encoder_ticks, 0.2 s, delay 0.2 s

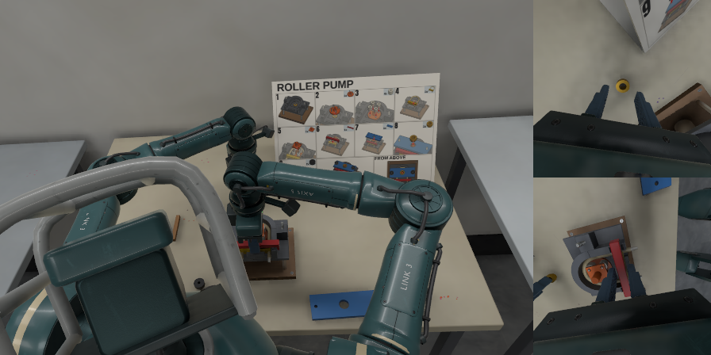R joints 101 13 -87 104 -79 93 -14, 362 21 113, 1 0 -100, -96 -27 -1, 21. L joints 92 19 -90 65 92 -91 2, 573 109 53, 0 0 -100, -70 -72 0, 46. Torso joints 267. Base. Camera -113 -195 814, 67 25 -70, 27 -96 -7
3198,2196,1062,3234,1155,3103,1893,21,3096,2265,1023,2785,3090,1011,2067,46,267,0,0,2048

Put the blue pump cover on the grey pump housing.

3208,2195,1077,3221,1176,3118,1886,21,3096,2265,1023,2785,3090,1011,2067,46,267,0,0,2048
